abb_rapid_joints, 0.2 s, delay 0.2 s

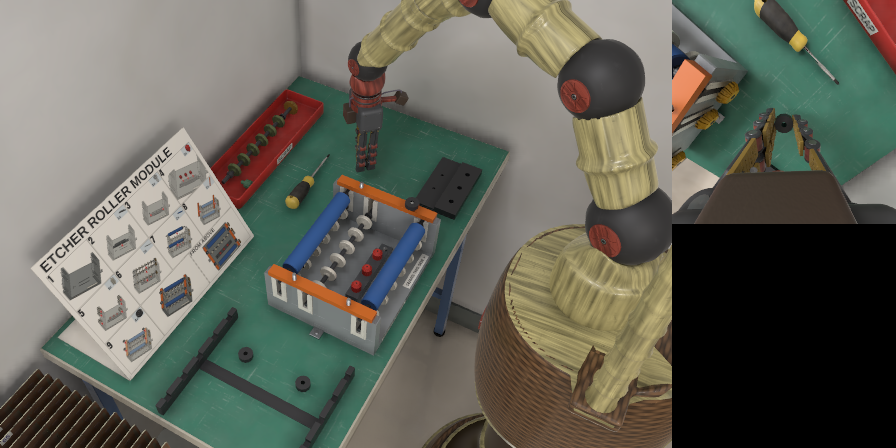R joints 24 33 33 77 0 35 -69, 607 -255 73, 1 0 -100, 71 -70 1, 27. Torso joints 361. Base. Camera 95 818 1232, 31 -57 -76, -88 -48 0
MoveAbsJ [24.0,33.2,33.4,77.1,0.2,35.4,-69.4], vmax, fine, tool0;
g_MoveTo 26.9;
Set_torso [360.9];
Set_base [0.0,0.0,0.0];

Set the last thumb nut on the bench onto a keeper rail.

MoveAbsJ [23.7,30.2,32.6,78.7,0.2,38.2,-84.6], vmax, fine, tool0;
g_MoveTo 17.7;
Set_base [-0.1,0.0,0.0];
